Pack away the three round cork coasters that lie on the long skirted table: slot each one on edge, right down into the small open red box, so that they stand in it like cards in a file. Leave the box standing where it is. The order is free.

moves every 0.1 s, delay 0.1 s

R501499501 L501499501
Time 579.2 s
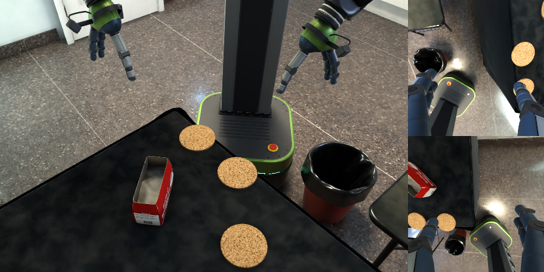C546 R442621431500599490430507571126t500425646i512574647m488574647e475556523 L560629422496599489409492460126t500575645i512426647m488426647e597559519

R501502501 L501502501
R501508501e499508499 L501508501e500509498
R501517501e499517499 L500517501e500518498
R501527501e499525499 L500527501e500525498
R501532501e499527499 L500532501e500528498
R500531501e499528499 L501532500e500528498
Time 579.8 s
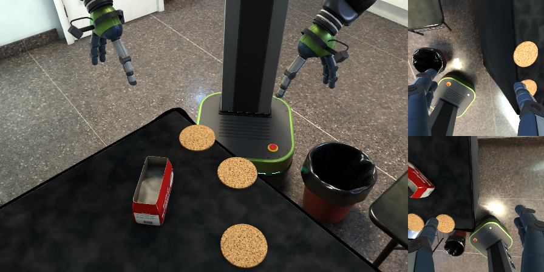C546 R442627431500599490430507571126t500425646i512574647m488574647e475563523 L560635422496599489409492460126t500575645i512426647m488426647e597566519

R500530501e499528499 L501530501e500528498
R500527501e499528499 L501528501e500528499
R501525501e500528499 L501526501e500528499
R501519501e500527500 L501520501e500527500
hold
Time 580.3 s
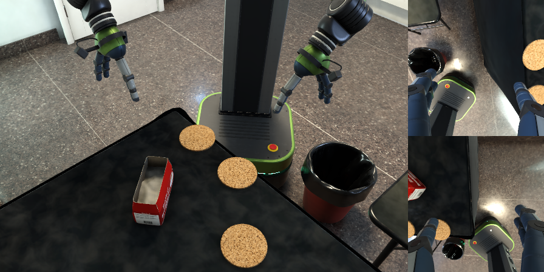C546 R442639431500599490430507571126t500425646i512574647m488574647e475574523 L561647422496599489409492460126t500575645i512426647m488426647e597577519

hold
hold
hold
R502499500500500502500t500501500i500499500m500499500 L505500502500499500500
R505498499499501504500t500510500i500490500m500490500 L511500503499498500500
R511496498499502508500t500512500i500488500m500488500 L523500506499495500500
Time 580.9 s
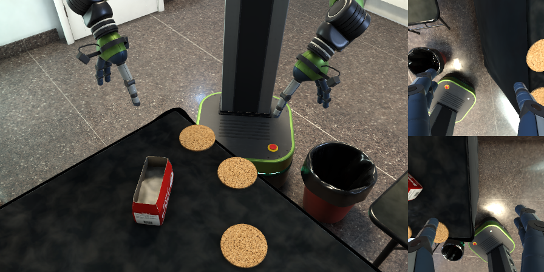C546 R443641431499599490430507571126t500426646i512573647m488573647e476576523 L561649422496599489409492460126t500575645i512426647m488426647e597579520

R518495497498504511500t500511500i500489500m500489500 L535500509499492500500
R528493495496505516500t500510499i500490499m500490499 L550500514499488500500
R536494493495506520500t500511500i500489500m500489500 L562500517499485500500
R544497491493506523500t500511500i500489500m500489500 L570500520499482500500
R549501489491506524500t500512500i500488500m500488500 L573500521499480500500
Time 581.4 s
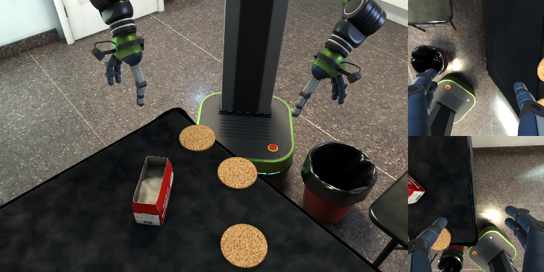C546 R451639429480597487434496575093t500444646i512554647m488554647e484579530 L578649426497599487415491448126t500575645i512426647m488426647e600581529

R553507488488504523500t500511500i500489500m500489500 L574500521500479500500
R555513487486501523500t500506500i500495500m500495500 L574500521500479499500
R555520487485498521500t500502500i500498500m500498500 L573499521500479499500
R555525486484494520500t500506500i500495500m500495500 L571500521500479499500
R551531485484491518500t500515498i500488499m500488499 L563499519500481499500
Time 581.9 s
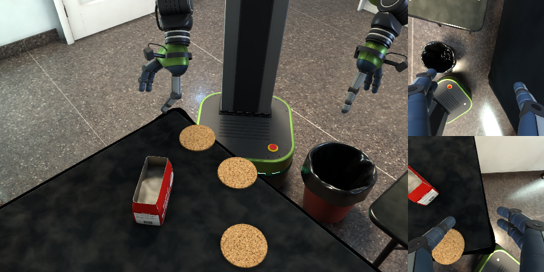C546 R471643423450583475440487579071t500455646i512544647m488544647e491580536 L607649434500599486433490426126t500575645i512426647m488426647e600581538

R547535484484488515500t500504500i500497500m500497500 L553500517500484499500
R539535486487486511500t500496500i500502500m500502500 L539499513500488499500
R531533489490487508500i500506500m500506500 L526500509500492499500
R520526492494489505500 L514500505
R512519495
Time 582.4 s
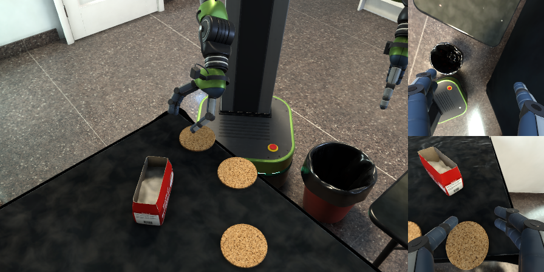C546 R487656416441566453431489571066t500458646i512541647m488541647e494579531 L626649439503599486448490415126t500575645i512426647m488426647e599581540

R506510497499496501500
hold
L500499501
hold
hold
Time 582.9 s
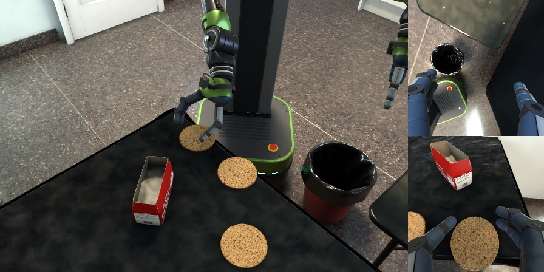C546 R490660415443564449427489568068t500457646i512542646m488542646e494579529 L627649439504599486449490415126t500575645i512426647m488426647e599581540

hold
R499499501
R498499502 L499499501
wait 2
R499499501
L500499501
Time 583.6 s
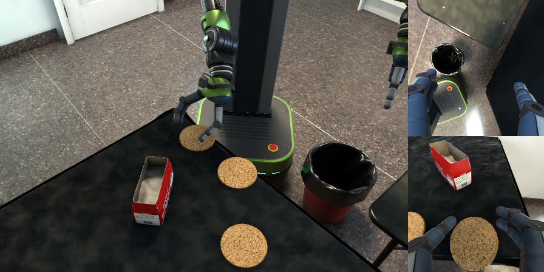C546 R489660415443564449427489568068t500457646i512542646m488542646e494579530 L627649439504599486449490415126t500575645i512426647m488426647e599581540

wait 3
L500498501
R500499501e500504502 Le500503500
Re499506503
R500499501
Re499510505 Le500509500
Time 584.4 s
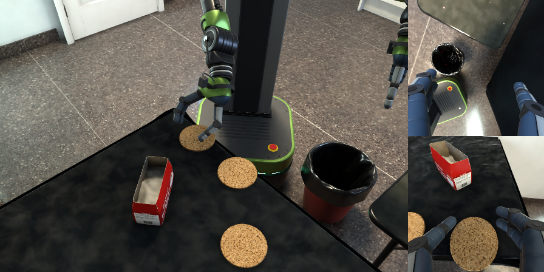C546 R489660415443564449427489568068t500457646i512542646m488542646e494580530 L627649439504599486449490415126t500575645i512426647m488426647e599582540

Re499512506 Le500511501
Re498515507 Le500514501
Re498516507 Le500515501
Re498517507 Le500516501
Re498519508 Le500517500
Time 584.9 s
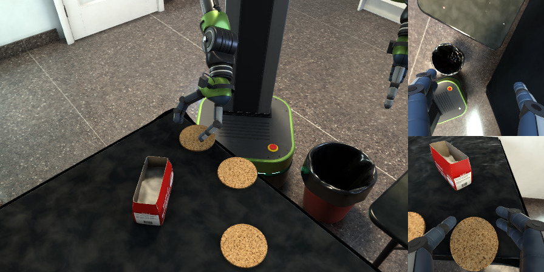C546 R489660415443564449427489568068t500457646i512542646m488542646e494586533 L627649439504599486449490415126t500575645i512426647m488426647e599587540

Re498520508 Le500519500
Re498522508 Le500520500
Re498523508 Le500522500
Re498525508 Le500524499
R499498501e498526508 Le501525499
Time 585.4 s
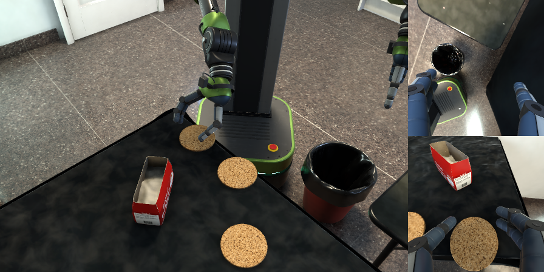C546 R489660415443564449427489568068t500457646i512542646m488542646e493595536 L627649439504599486449490415126t500575645i512426647m488426647e598595541

Re498527508 Le501526498
Re499528507 Le501527497
Re499528506 Le502528496
Re499529505 Le502528496
Re499529504 Le502528495
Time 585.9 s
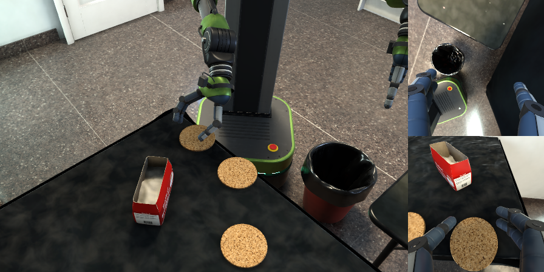C546 R489659415443564449427489568068t500457646i512542646m488542646e492606539 L627649439504599486449490415126t500575645i512426647m488426647e599606540

Re499529503 Le503529494
Re499529503 Le503529493
Re500529502 Le504529493
Re500529501 Le504529492
Re500529500 Le504529491
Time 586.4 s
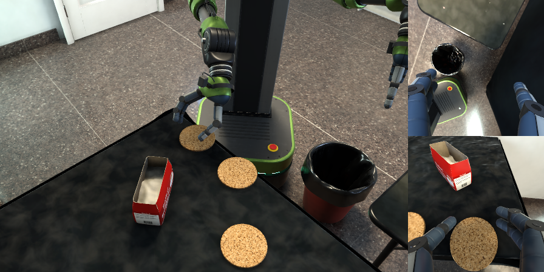C546 R489659415443564449427489568068t500457646i512542646m488542646e492617541 L627649439504599486449490415126t500575645i512426647m488426647e600617538

Re500529500 Le504529490
Re500529499 Le505529489
Re500529498 Le505529489
Re501529497 Le506529488
Re501529497 Le506529487
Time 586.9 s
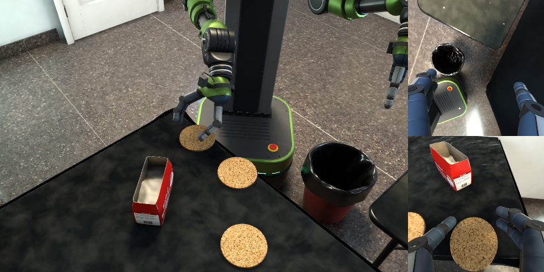C546 R489659415443564449427489568068t500457646i512542646m488542646e492629540 L627649439504599486449490415126t500575645i512426647m488426647e601629534

Re501529496 Le507528486
Re501528495 Le507528485
Re501528495 Le507527485
R500500501e501528494 Le507527484
Re501528493 Le508527483
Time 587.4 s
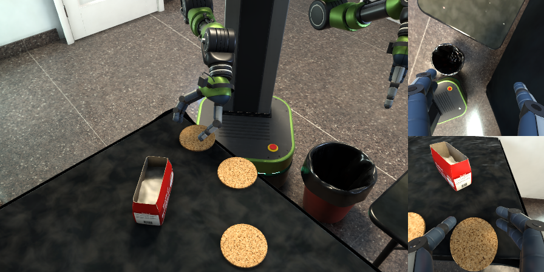C546 R489659415443564449427489568068t500457646i512542646m488542646e493640539 L627649439504599486449490415126t500575645i512426647m488426647e604640529

Re502528492 Le508527482
Re502528492 Le509526481
Re502527491 Le509526481
Re502527490 Le509525480
Re502525490 Le509523481
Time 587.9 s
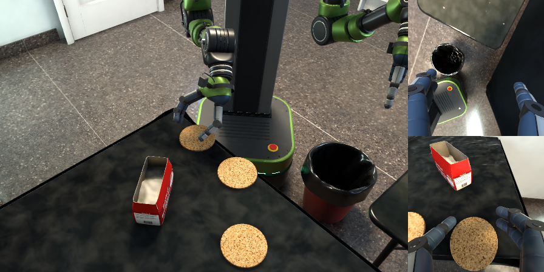C546 R489659415443564449427489568068t500457646i512542646m488542646e493651535 L627649439504599486449490415126t500575645i512426647m488426647e607651522

Re502523491 Le508520482
Re502520491 Le508517484
Re502518492 Le507515485
Re501516493 Le506513486
Re501514493 L499500501e505512488
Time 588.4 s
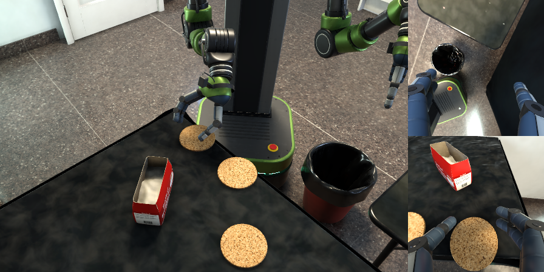C546 R489659415443564449427489568068t500457646i512542646m488542646e494659532 L627649439504599486449490415126t500575645i512426647m488426647e610658516

Re501512494 Le505510489
R500500501e501510495 Le504509491
Re501509496
hold
R499501501e500505497 L500500501e502504495
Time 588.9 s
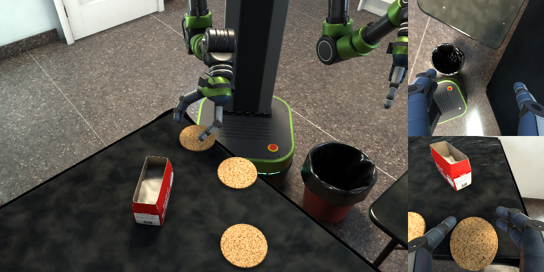C546 R489659415443564449427489568068t500457646i512542646m488542646e494663530 L627649439504599486449490415126t500575645i512426647m488426647e611661512

Re500504498 Le502503496
hold
hold
hold
R498502498500499500500
R495506494500498500500
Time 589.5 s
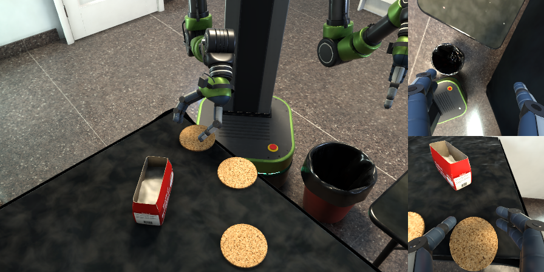C546 R489660415443564449427489568068t500457646i512542646m488542646e494664530 L627649439504599487449490415126t500575645i512426647m488426647e612662511

R492513489499495500500
R490520486499494500500
R491523489499494500500
R493523492500495500500
R496518497
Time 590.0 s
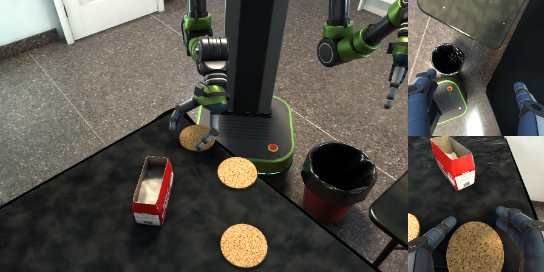C546 R486666411446564445423489563068t500457646i512542646m488542646e493665531 L627649439504599486449490415126t500575645i512426647m488426647e612662511

R498512499
R500506501
R502502503
R505502506
R507501509
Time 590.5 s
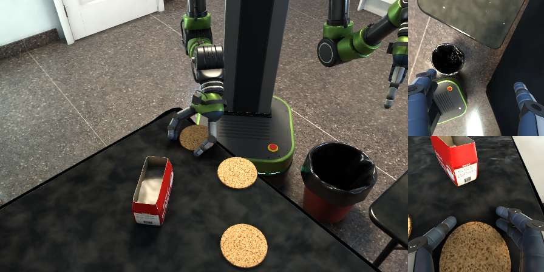C546 R486670410447564444422489562068t500457645i512542646m488542646e493665532 L627649439504599486449490415126t500575645i512426647m488426647e612662511

R509501510
R508501511
R507501509
R505501507
R503501505
